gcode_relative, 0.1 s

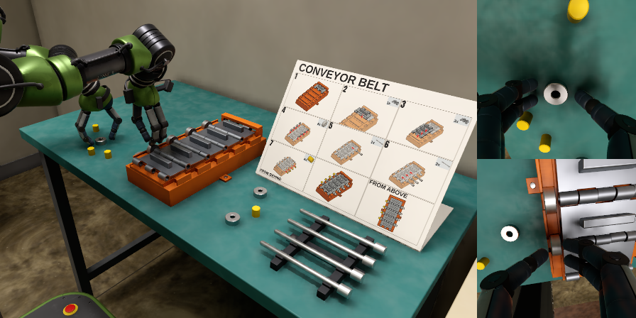R 360 -160 935, 0 -11 -99, -1 -99 11, 18, tips 0 -19 145, 12 16 146, -12 16 146. L 352 80 860, -5 2 -100, 96 -26 -6, 46, tips 0 32 146, 12 -31 147, -12 -31 147. Base. Camera -155 -908 1379, 65 58 -50, 66 -75 0

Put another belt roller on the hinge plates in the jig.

T1 G91 G1 X-0.4 Y0.2 Z2.3 A0.0 B0.0 C0.0 S20.2
T2 G91 G1 X0.0 Y0.0 Z0.0 A0.0 B0.0 C0.0 S23.2
